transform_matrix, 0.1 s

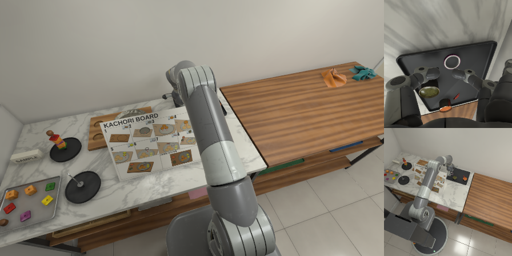R 809 -43 44, 18 -15 -97, 97 -14 20, 25, tips 0 -30 157, 30 125 157, 0 19 160, -30 122 159. Base. Camera 13 135 828, 61 -18 -77, -28 -96 0
matrix: 0.162 0.970 0.179 0.809 0.980 -0.136 -0.146 -0.043 -0.117 0.199 -0.973 0.044; gripper: 0.025; thumb: 0.000 -0.030 0.157; index: 0.030 0.125 0.157; middle: 0.000 0.019 0.160; ring: -0.030 0.122 0.159
base: 0.000 0.000 0.000

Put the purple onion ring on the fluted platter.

matrix: 0.159 0.972 0.174 0.809 0.980 -0.134 -0.148 -0.043 -0.120 0.194 -0.973 0.041; gripper: 0.019; thumb: 0.000 -0.023 0.158; ring: -0.030 0.125 0.157
